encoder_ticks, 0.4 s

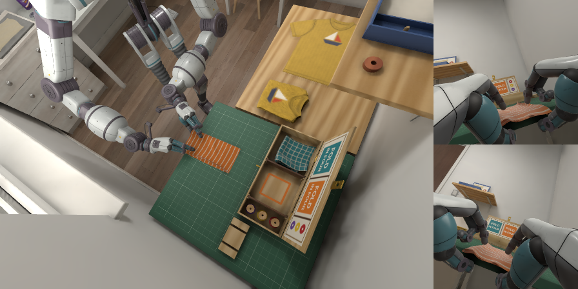R joints 3 43 -14 100 -18 22 65, 580 -258 803, 56 57 -61, 61 22 76, 29, tips 21 24 153, 22 93 155, 9 54 93. L joints 28 10 -71 95 -75 -70 107, 553 -185 805, 80 -18 -57, -60 -23 -77, 30, tips 21 -23 153, 22 -93 155, 9 -55 92. Torso joints 525. Base. Camera 990 -231 1666, -36 9 -93, 63 76 -17
2083,2542,1887,3186,1849,2304,2793,29,21,24,153,22,93,155,9,54,93,2371,2162,1241,3132,1189,1249,3266,30,21,-23,153,22,-93,155,9,-55,92,525,0,0,2048

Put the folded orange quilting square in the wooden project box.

2072,2547,1894,3196,1852,2301,2794,19,21,31,153,23,85,155,9,54,93,2371,2162,1236,3142,1193,1241,3256,26,22,-23,153,23,-85,155,9,-55,92,526,0,0,2048
